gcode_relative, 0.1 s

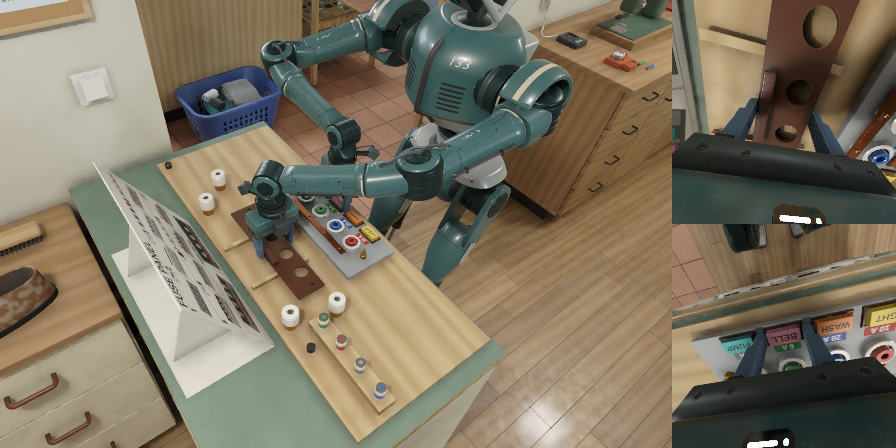R 351 -33 42, 0 0 -100, 0 100 0, 51. L 564 -2 31, 0 0 -100, -100 -1 0, 70. Base. Camera 910 639 873, -44 -53 -73, -80 59 5

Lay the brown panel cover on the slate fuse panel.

T1 G91 G1 X-0.1 Y-1.0 Z9.0 A0.0 B0.0 C0.0 S50.9
T2 G91 G1 X0.0 Y0.0 Z0.0 A0.0 B0.0 C0.0 S54.1
